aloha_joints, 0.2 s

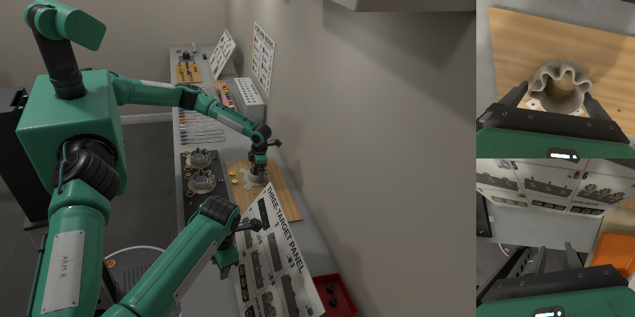R joints 117 98 -120 138 -95 90 -148, 336 -425 197, 0 0 -100, 15 -99 0, 38. L joints 69 18 -86 70 72 -81 44, 669 75 22, 0 0 -100, -15 -99 0, 110. Torso joints 689. Base. Camera 215 -825 900, 29 73 -62, 94 -34 3
[1.204, 0.314, -1.503, 1.224, 1.254, -1.410, 0.769, 1.00, 2.037, 1.712, -2.100, 2.403, -1.662, 1.574, -2.581, 0.35, 0.689, 0.000, 0.000, 0.000]

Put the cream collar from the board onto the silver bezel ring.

[1.204, 0.315, -1.503, 1.227, 1.254, -1.412, 0.771, 0.96, 2.037, 1.713, -2.100, 2.403, -1.662, 1.574, -2.581, 0.35, 0.689, 0.000, 0.000, 0.000]
